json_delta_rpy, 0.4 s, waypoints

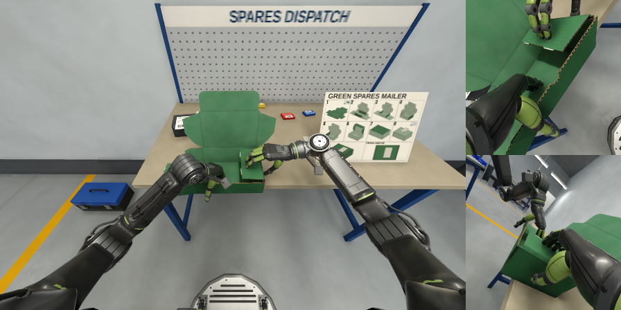R 482 -96 74, 1 53 -85, 0 85 53, 73, tips 15 5 124, 21 92 125, 4 94 124, -13 89 121, -28 91 109. L 438 66 21, -6 3 -100, -91 41 6, 96, tips 15 12 123, 21 -104 125, 4 -106 126, -13 -107 122, -28 -105 102. Base. Head 0 45. Camera 102 -1 533, 71 0 -71, 0 -100 0

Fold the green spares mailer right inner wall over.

{"right": {"position": {"x": -0.5, "y": 0.8, "z": -8.0}, "rotation": {"roll": -3.4, "pitch": 0.5, "yaw": 0.0}, "grip": 0.53, "thumb": {"thumb_x": 0.0, "thumb_y": 7.8, "thumb_z": 0.5}, "index": {"index_x": 0.0, "index_y": -6.1, "index_z": 1.1}, "middle": {"middle_x": -0.1, "middle_y": -2.4, "middle_z": 0.9}, "ring": {"ring_x": 0.0, "ring_y": -2.9, "ring_z": 0.0}, "little": {"little_x": 0.0, "little_y": -3.0, "little_z": 1.0}}, "left": {"position": {"x": -3.0, "y": 0.0, "z": -7.4}, "rotation": {"roll": 0.5, "pitch": 2.0, "yaw": -0.3}, "thumb": {"thumb_x": -0.4, "thumb_y": -0.3, "thumb_z": 0.5}, "index": {"index_x": 0.1, "index_y": -1.7, "index_z": -0.8}, "middle": {"middle_x": 1.7, "middle_y": 2.6, "middle_z": 1.4}, "ring": {"ring_x": 0.0, "ring_y": -0.1, "ring_z": 0.0}, "little": {"little_x": -0.5, "little_y": -0.2, "little_z": -0.3}}, "base": {"forward": 0.0, "left": -0.1, "turn_left": 0.0}, "head": {"pan": -0.1, "tilt": 0.0}}
